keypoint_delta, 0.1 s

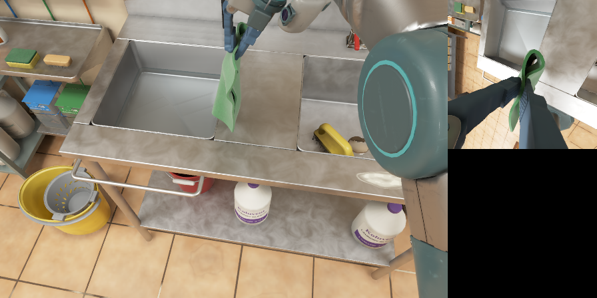R 4 480 545, -41 91 7, 90 41 -15, 4. Camera 1623, -4 85 53, 100 4 0

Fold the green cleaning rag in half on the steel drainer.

R499500500505502499497498500
